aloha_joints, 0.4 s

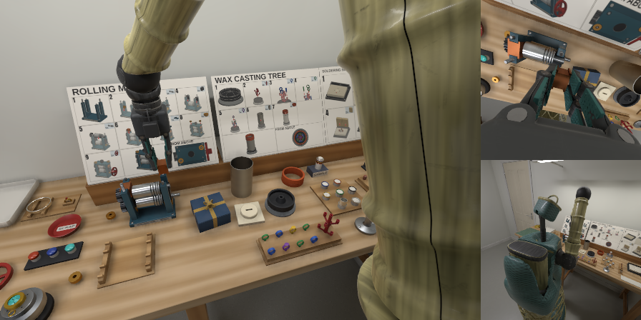R joints 156 0 18 106 -9 -52 32, 682 -62 209, 0 0 -100, -16 -99 0, 26. Torso joints 553. Base. Head -26 35. Camera 130 -38 568, 73 -35 -58, -44 -90 0
[2.724, -0.004, 0.315, 1.850, -0.155, -0.901, 0.553, 0.23, 0.553, 0.000, 0.000, 0.000, -0.451, 0.618]

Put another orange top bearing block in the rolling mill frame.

[2.674, -0.023, 0.312, 1.824, -0.154, -0.871, 0.554, 0.13, 0.553, 0.000, 0.000, 0.000, -0.449, 0.618]
